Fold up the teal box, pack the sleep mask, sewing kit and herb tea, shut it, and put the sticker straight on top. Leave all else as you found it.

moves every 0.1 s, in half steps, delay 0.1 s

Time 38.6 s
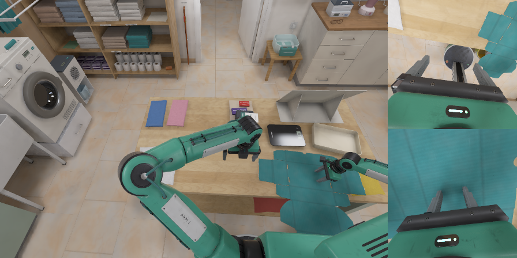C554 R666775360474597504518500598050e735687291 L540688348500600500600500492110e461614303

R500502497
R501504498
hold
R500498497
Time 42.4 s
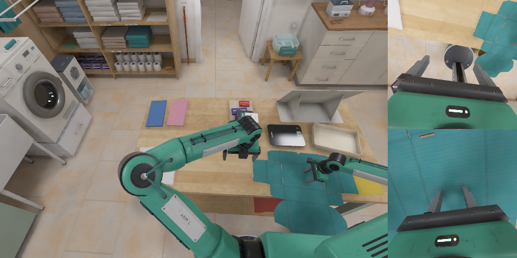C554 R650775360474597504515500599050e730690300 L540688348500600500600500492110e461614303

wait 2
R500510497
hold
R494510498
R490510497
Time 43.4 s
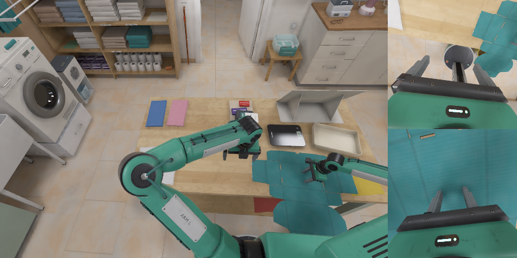C554 R648775359475597504515500599050e729690302 L541689348500600500600500492110e461614303

R452508495
R448508494502498501500
R445508497500496503500
R444508496
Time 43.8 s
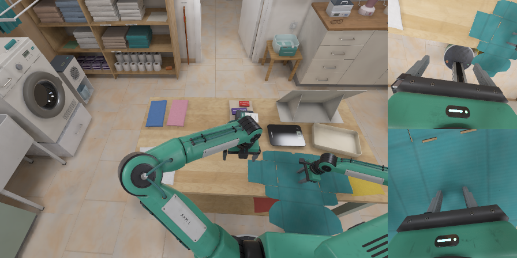C554 R638775359475597504514500599050e724692309 L540688348500600500600500492110e461614303

R442508495499498502500
R440508494500498500500
R443510493502498501500
R443510493499496502500
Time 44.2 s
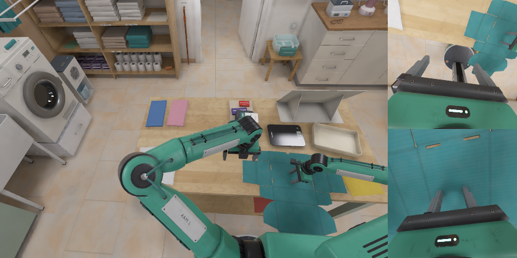C554 R626775359475597503512500599050e717694316 L541688348500600500600500492110e461614303

R443510493
R442512495502498501500
R443512493
R498500499500500500500
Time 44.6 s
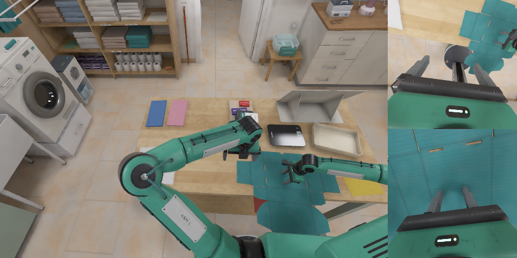C554 R617775358475597502510501600050e712695321 L540689348500600500600500492110e461614303

hold
hold
hold
hold
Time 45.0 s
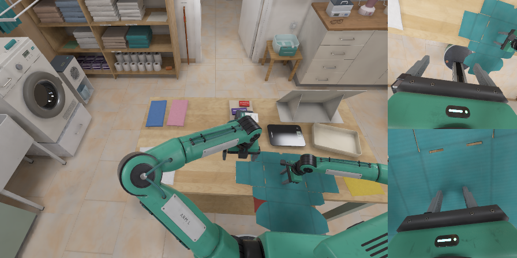C554 R616775358475597503510500599050e712695321 L540688348500600500600500492110e461614303

R502498501
R509490501500504500500
R516484505500506500500
R525486506
R529494504
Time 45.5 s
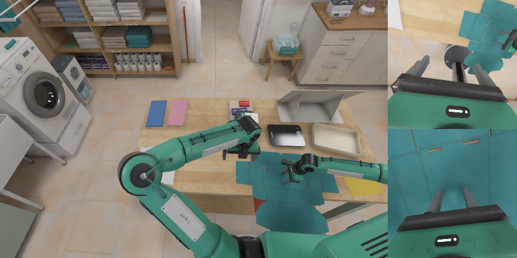C554 R618774359475597503512500599050e713695320 L540689348500600500600500492110e461614303

R532498504
R532500504
R531500505
R529500504
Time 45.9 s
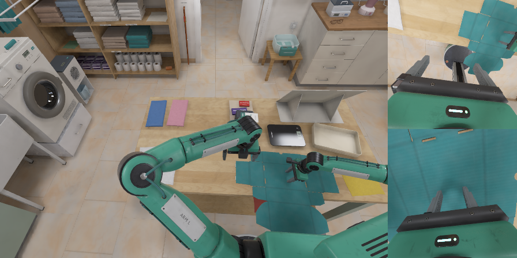C554 R624773360474597503513500599050e717694316 L540688348500600500600500492110e461614303

R528504503
R523510502
R514508501
hold
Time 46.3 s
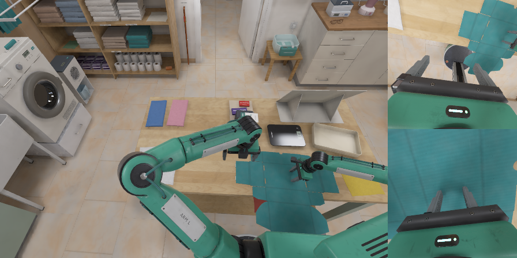C554 R631775361474597503513500599050e720694312 L540688348500600500600500492110e461614303

hold
hold
R500500497
R500506497
R500512497
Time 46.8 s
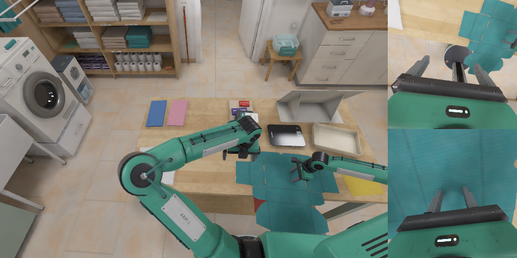C554 R631775361474597503513500599050e720694312 L540688348500600500600500492110e461614303

R498516499
hold
hold
hold
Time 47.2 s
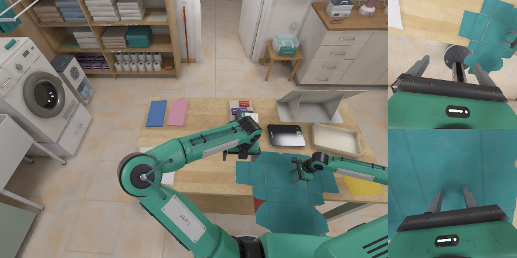C554 R631775361475597503513500599050e720694312 L540688348500600500600500492110e461614303

R500518497
R500516497
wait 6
L496498499
L490496500
L483494503500500497500
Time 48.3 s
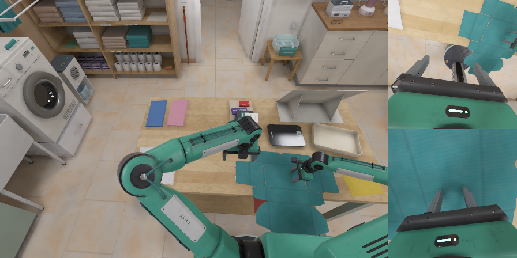C554 R631775361475597503513500599050e720695312 L540688348500600500600500492110e460614302

L475490504e481506481
L468490504501500496500e479504475
L462488502499498494500e471508472
L454486501498498493500e465516470
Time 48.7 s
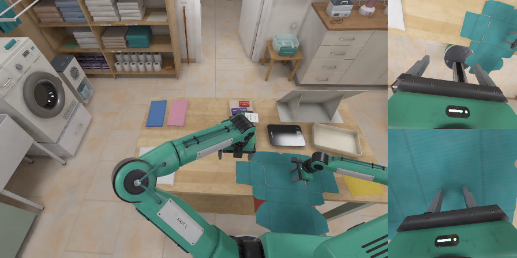C554 R631775361475597503513500599050e720695312 L535687349502600500600498492110e457616299

L450486501499500492500e461520465
L447488498500502490500e459526461
L444488496498502489500e457530457
L440492494498504486500e454536454
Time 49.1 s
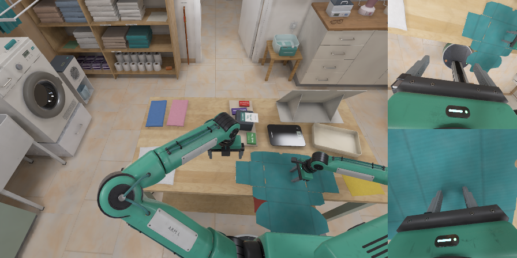C554 R631775361475597503513500599050e720695312 L523684349510600499599490492110e446622288

L439494492499506484500e453544453
L438498487497508483500e450552454
L440502484497508480500e451560455
L445508484499510477500e453568456
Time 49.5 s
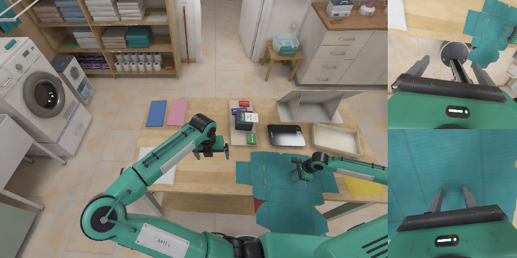C554 R631775361475597503513500599050e720694312 L510683347522597496597477488110e434633278

L451514482499514474500e456578458
L457518481501518471500e460584463
L465522480501522468500e462592470
L475528480502526467500e468598479
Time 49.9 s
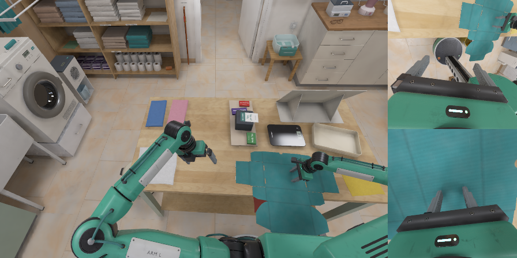C554 R631775361475597503513500599050e720694312 L499686343542591493588458477110e425653270

L487534483505530466500e475604490
L499534484507532463500e484608501
L512534487509536460500
L525534486511540458500e499612522
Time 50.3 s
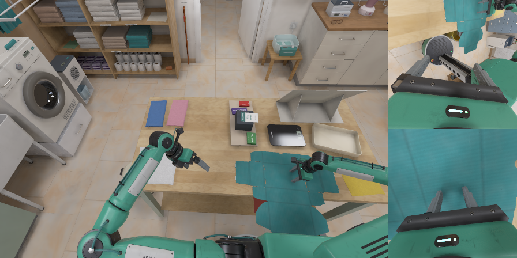C554 R631776361475597503513500599050e720695312 L497694340562577484566438457110e421678269

L537534490513542458500e508608533
L550530492516546457500e517608547
L559526494516550457500e529610563
L571520497519550457500e539604575
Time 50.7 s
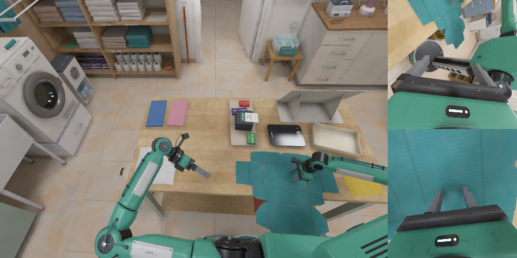C554 R631776361475597503513500599050e720695312 L505701338576557468526429435110e425700279

L579518503521548458500e550594584
L585518512518544461500e559584592
L592522523515540469500e569568599
L601530534511532478500e576556602
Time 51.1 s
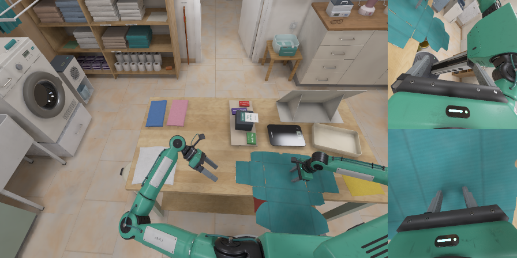C554 R631776361475597503513500599050e720695312 L522705340576539448481437425110e437718298

L611538548508522489500e582540604
L621548558507514500500e588526604
L629558561506508509500e594512603
L633566562506504519500e596500599
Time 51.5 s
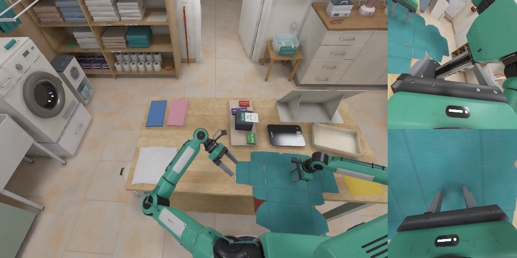C554 R631776361475597503513500599050e720694312 L546714350568538438464443426110e456724320

L634570558508502526500e599488595
L630570553513502529500e600478587
L622570547518502530500e598468579
L614568541519502531500e597462571
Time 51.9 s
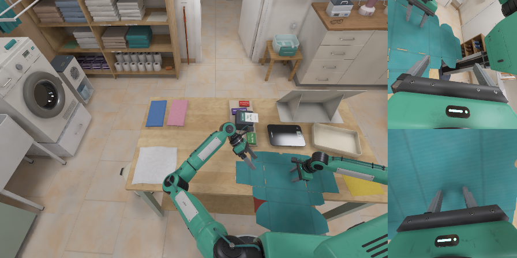C554 R631776361475597503513500599050e720694312 L571727360559551438470442424110e472722334

L601564539522500534500e596454562
L589562538527502534500e593450553
L577556536529502531500e589448545
L565548537530502530500e585448537
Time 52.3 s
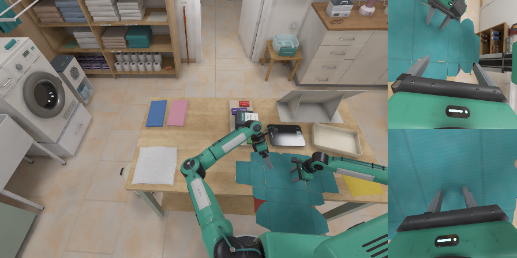C554 R631775361474597503513500599050e720694312 L596742369540575447480451415110e498710350

L553542539530502530500e579448530
L542534541532502528500e575450523
L534528542531502525500e567452517
L528520540531502522500e562454513
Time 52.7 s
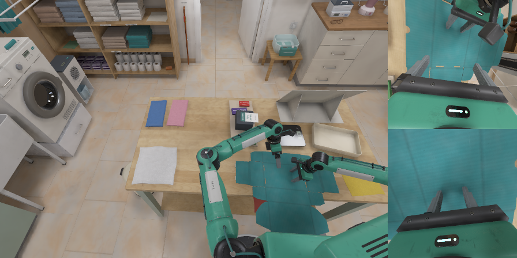C554 R631775361474597503513500599050e720694312 L607750377521591465487467407110e514699355

L522516538527502520500e557460510
L517508537525502516500e550462506
L514504532522502514500e546468504
L510502527519502514500e539474501
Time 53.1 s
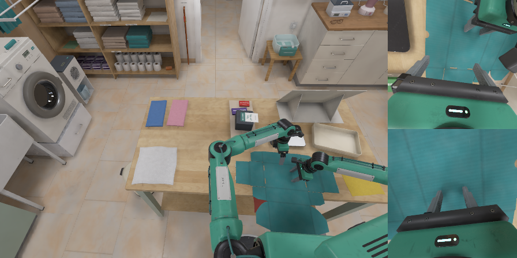C554 R631775361474597503513500599050e720694312 L612753385507598483488484402110e524691357

L508500523517502510500e532480501
L504498518512502507500e524486500
L502496514509502504500
hold
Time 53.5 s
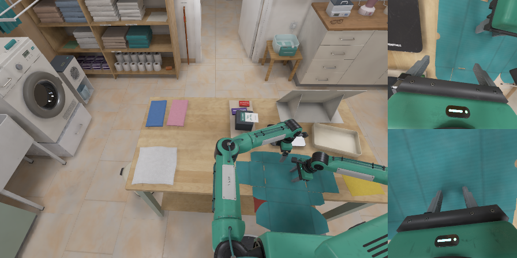C554 R631775361474597503513500599050e720694312 L614753390500600494487494401110e529687357

hold
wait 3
L497500500
L496500499
hold
